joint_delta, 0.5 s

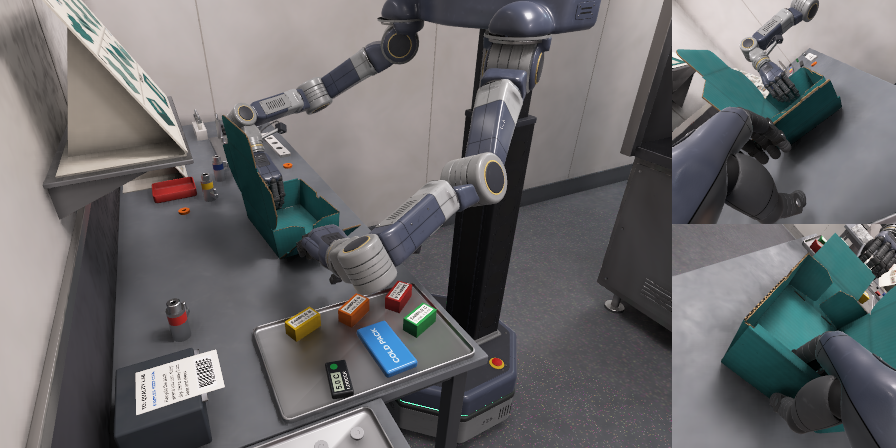R joints 35 61 -73 61 94 -79 -78, 527 -122 24, 0 3 -100, -11 99 3, 3, tips 16 40 123, 24 59 126, 5 58 127, -12 57 121, -26 57 108. L joints 33 63 -29 22 86 -109 -108, 551 268 69, -2 -47 -88, 5 88 -47, 45, tips 14 -17 125, 21 -77 126, 4 -77 126, -13 -78 122, -28 -80 109. Torso joints 603. Base. Camera 840 926 570, -37 -79 -50, -89 45 -4

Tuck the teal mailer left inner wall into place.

R499500500498500500498497t499531483i496477489m500496499r500496498l500500500 L584378479745533528639503t501502500i500500500m500499500r500499500l500499500 B500500500
